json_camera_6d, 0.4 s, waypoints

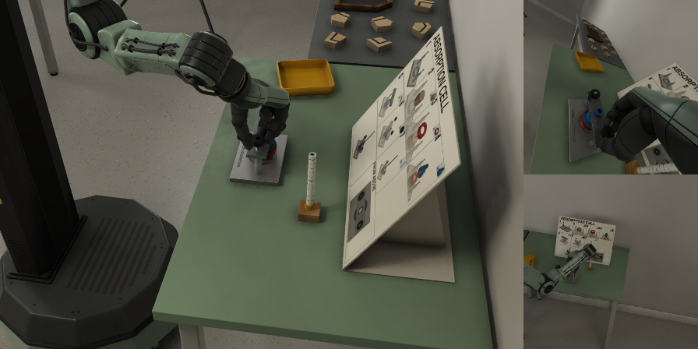R -7 -74 1224, 1 75 66, 76 -43 49, 21, tips 20 33 149, 31 74 150, 8 74 150, -13 51 67. Camera 851, -1 -76 -66
{"arm": {"position": [-0.007, -0.074, 1.224], "rotation": [-0.655, -0.491, 0.574, 0.755, -0.435, 0.490], "gripper": 0.021, "thumb": [0.020, 0.033, 0.149], "index": [0.031, 0.074, 0.150], "middle": [0.008, 0.074, 0.150], "ring": [-0.013, 0.051, 0.067]}}

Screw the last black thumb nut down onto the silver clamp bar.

{"arm": {"position": [-0.007, -0.067, 1.230], "rotation": [-0.608, -0.517, 0.603, 0.794, -0.404, 0.454], "gripper": 0.006, "thumb": [0.021, 0.044, 0.147], "index": [0.030, 0.067, 0.148], "middle": [0.008, 0.070, 0.148], "ring": [-0.013, 0.051, 0.068]}}
